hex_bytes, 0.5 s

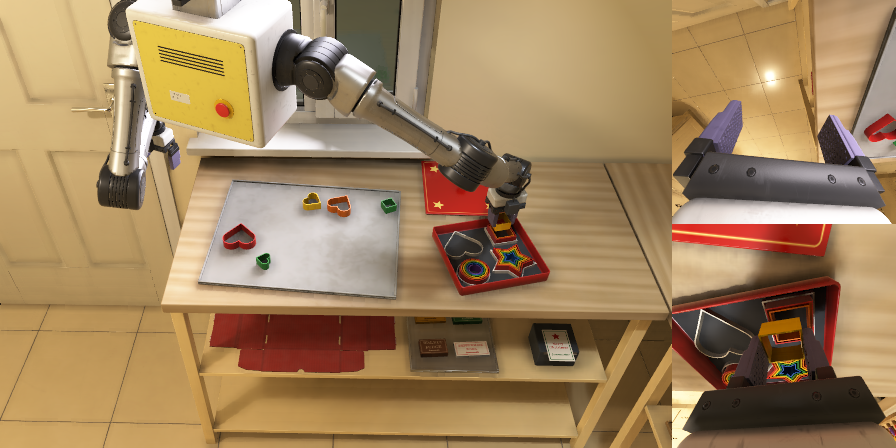R 465 1240 1327, 0 100 0, 97 0 23, 43. L -513 1171 1507, 0 100 0, 92 0 -40, 94. Base. Camera 1319, 0 69 72, 100 0 0

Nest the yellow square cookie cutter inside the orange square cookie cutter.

7CA8638A480080080091B800800800800800800000800800800
